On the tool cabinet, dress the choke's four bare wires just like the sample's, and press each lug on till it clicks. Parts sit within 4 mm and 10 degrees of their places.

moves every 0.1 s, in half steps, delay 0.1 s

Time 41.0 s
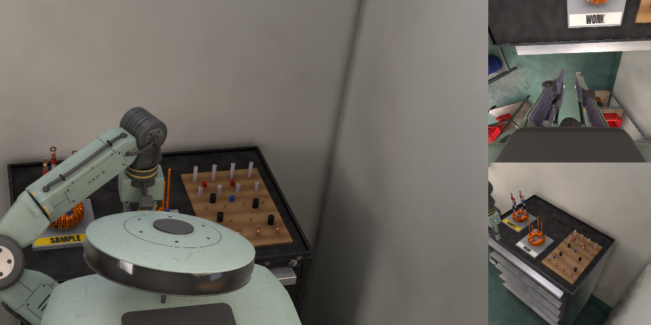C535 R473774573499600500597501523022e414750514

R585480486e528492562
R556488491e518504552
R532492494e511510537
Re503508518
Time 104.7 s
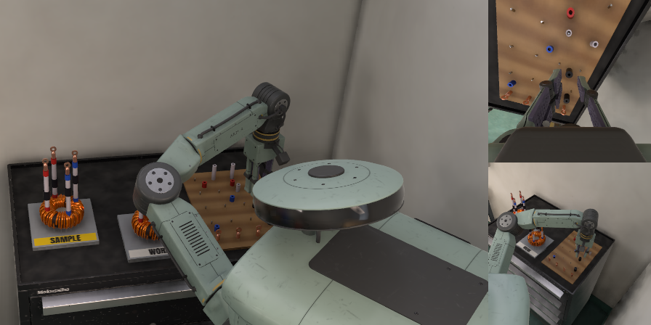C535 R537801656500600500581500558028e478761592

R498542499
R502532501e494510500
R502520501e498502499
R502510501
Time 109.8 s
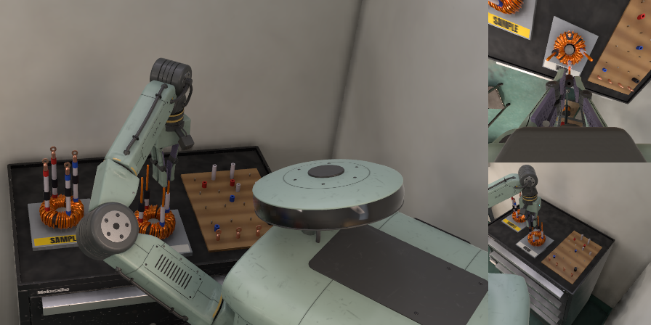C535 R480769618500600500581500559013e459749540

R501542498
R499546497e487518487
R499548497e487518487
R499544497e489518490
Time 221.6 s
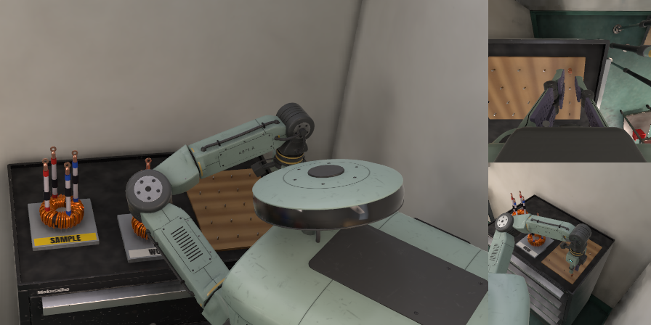C535 R549798632500600500527500404018e474765591

hold
R500504500
R500516500
R501528498
R501536498
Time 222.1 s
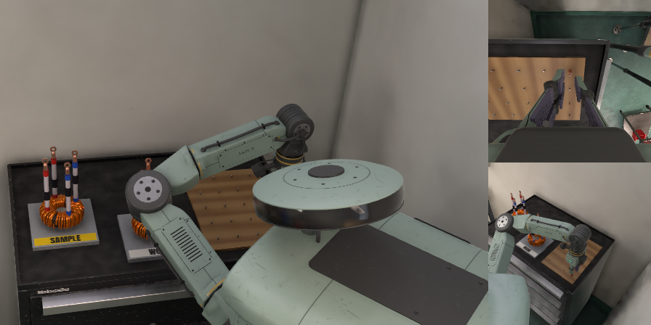C535 R550800632500600500527500404018e474766591

R501536498
R502530501
R502520501
R500510500
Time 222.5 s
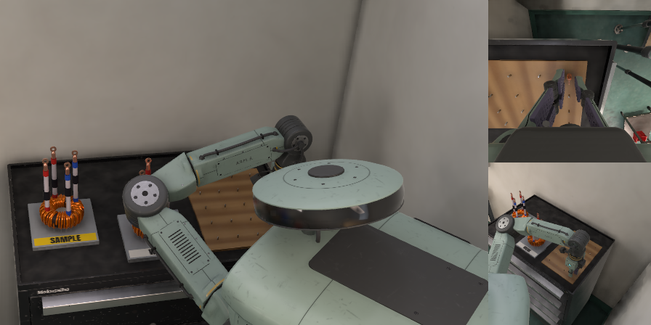C535 R550807631500600500527500404018e472770592

hold
hold
R500500500500500500482
hold
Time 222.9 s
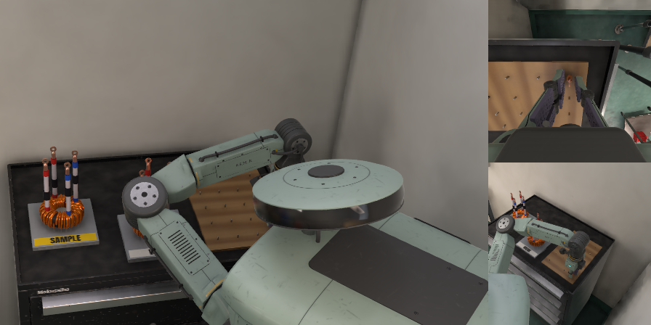C535 R550808631500600500527500404018e472771592

hold
hold
hold
hold
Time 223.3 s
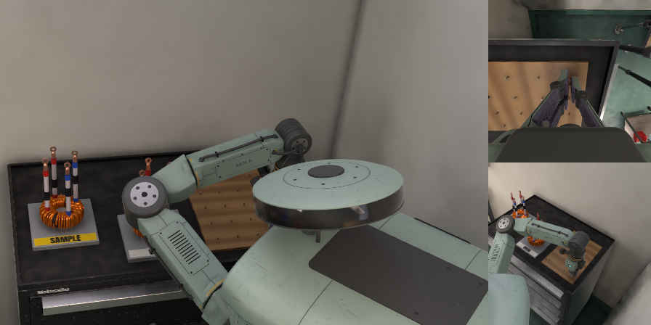C535 R550808631500600500527500404003e472771592

hold
hold
hold
hold
R497476501
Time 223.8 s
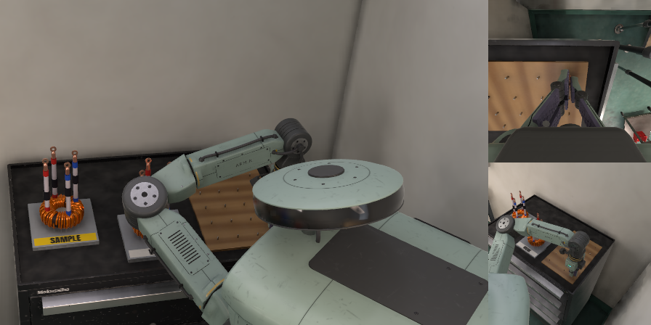C535 R550808631500600500527500404002e472771592

R491448501e503474491
R470430496e493468477
R446426492500502500500e478474463
R424432487e466482451
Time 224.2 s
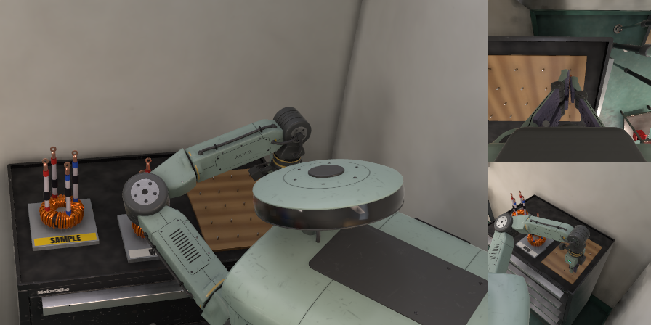C535 R547799631500600500527500404001e472767589

R413444484e462468430
R409448482e461470426
R409448482e467486441
R411450483e473492449
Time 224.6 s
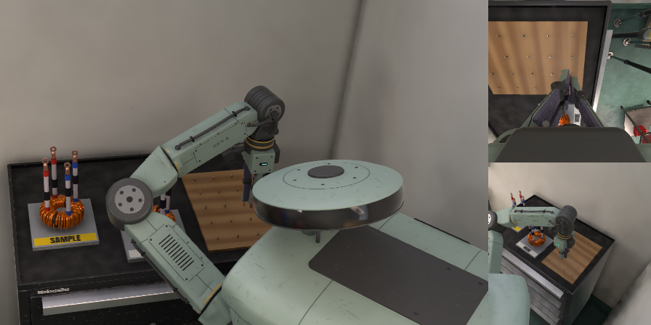C535 R529786628501600500527500404001e464761576

R410450485e479476436
R409448482499502502500e486458422
R411448481e494450418
R411454483e501452422
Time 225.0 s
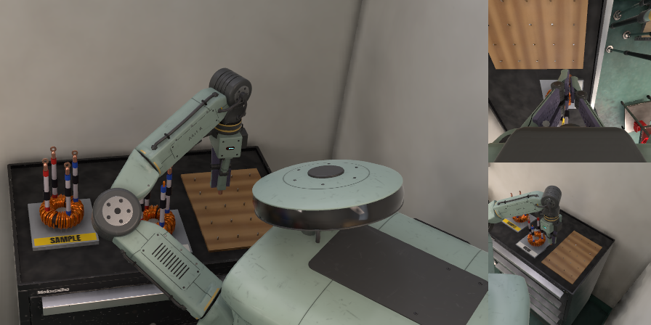C535 R510774624500600500526500403001e460756561

R408458484e505458428
R412470485e506470439
R420480486e504478451
R442490489e501488465
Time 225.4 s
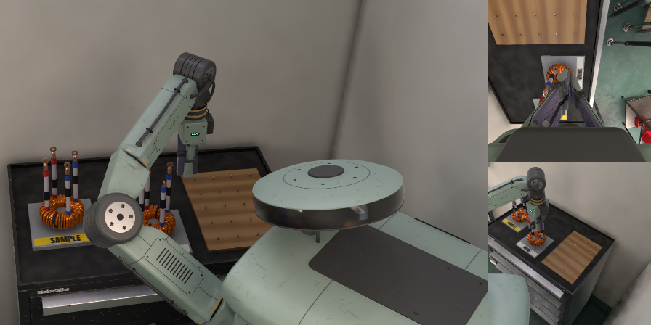C535 R490766620501600500526500403001e460748546

R460496493500502500500e501494477
R476500496e500498487
R486500497
hold
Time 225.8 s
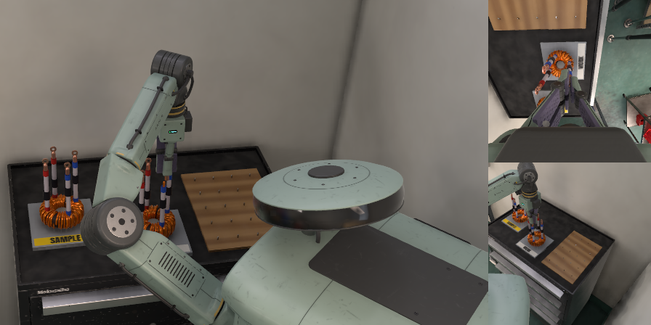C535 R481764618501600500525500403001e461746541

hold
R500500500
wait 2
R500506500
R500512500
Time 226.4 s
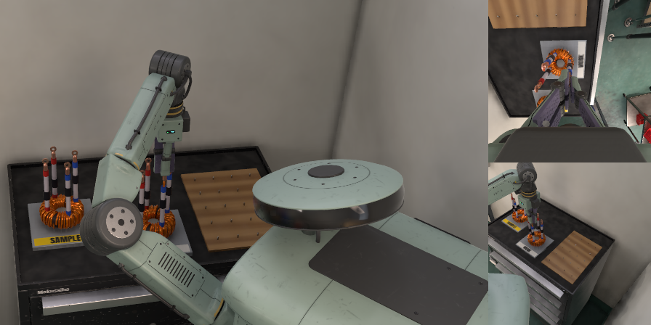C535 R480764617500600500525500403001e460746540

R499514502
R499512502
R500508500
hold
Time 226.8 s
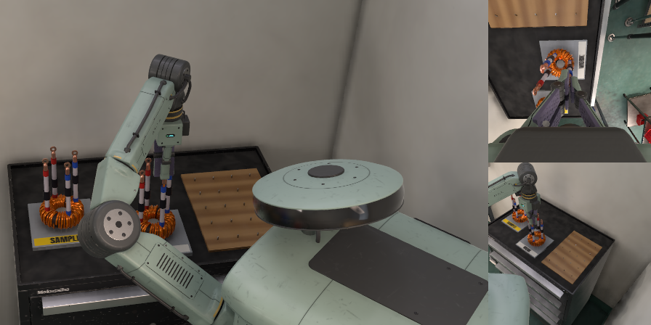C535 R480767618500600500525500403001e459748540

hold
hold
R500506500
R500512500
R500514500
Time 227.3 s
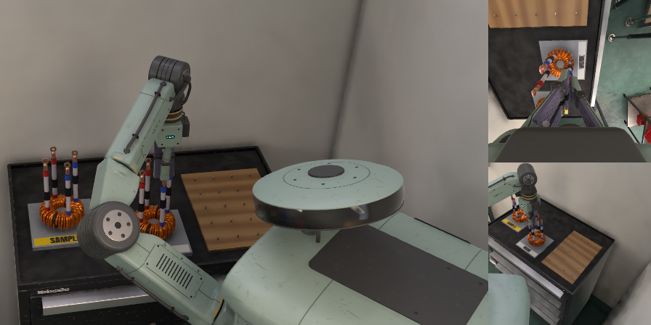C535 R480768617500600500525500403001e459748540

R500512500
hold
hold
R500504500
R500500500
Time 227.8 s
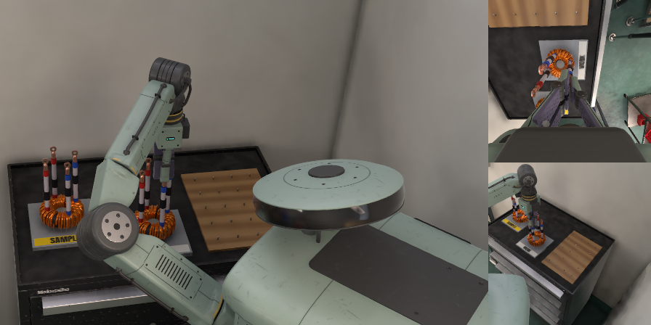C535 R480768617500600500525500403001e459749540

R500498500
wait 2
R500500500
R500500500500500500514
R500500500500500500510
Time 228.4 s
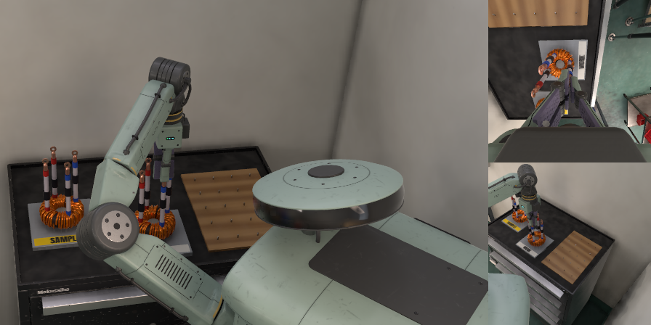C535 R480768617500600500525500403001e459749540

hold
R500502500
hold
hold
R516484508500500500532e512484508
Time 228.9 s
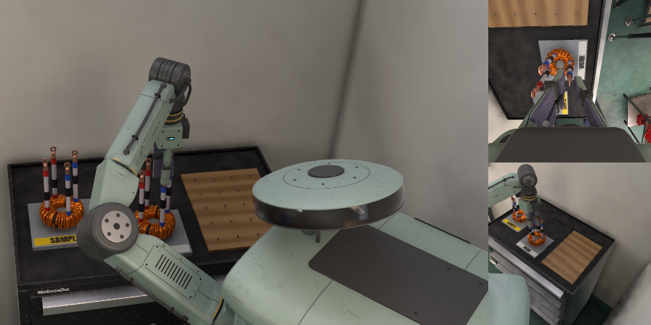C535 R480769617500600500525500403016e459749540

R538472513
R570482511
R594502502e511494531
R601512494e507502530
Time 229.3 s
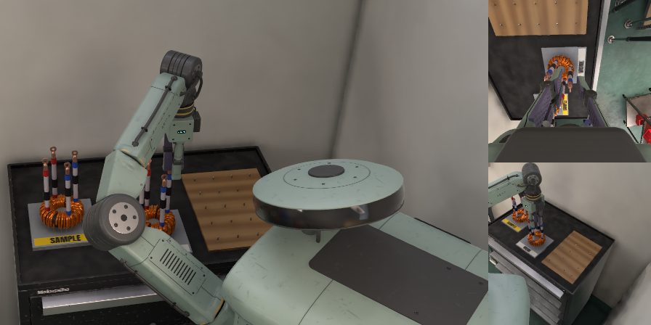C535 R488765620500600500525500403030e462745543

R593514487e506502525
R572510486e504500520
R546506490e501502515
R525504494e497508514
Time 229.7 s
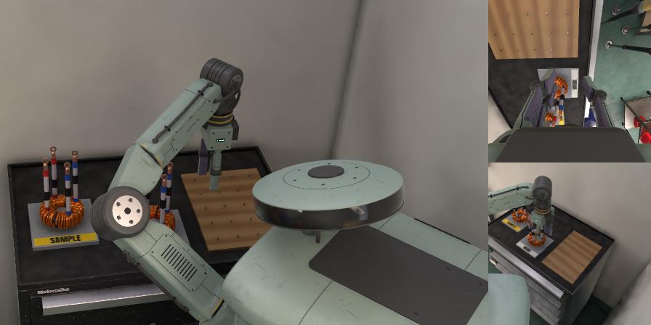C535 R507767618499600500525500403048e463745549

R513504498e496512513
R504502499e497508509
hold
hold
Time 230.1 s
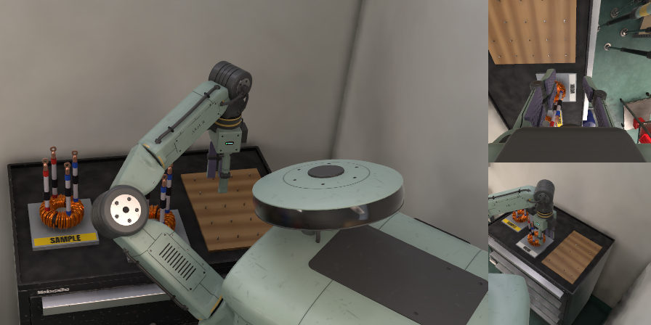C535 R511768617500600500525500403048e463746552

R500500500
hold
hold
hold
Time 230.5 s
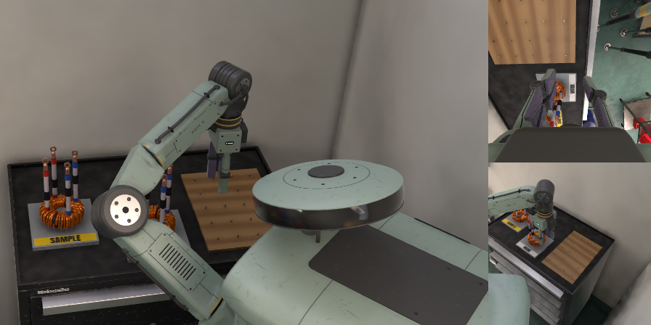C535 R511768617500600500525500403048e463746552

hold
hold
hold
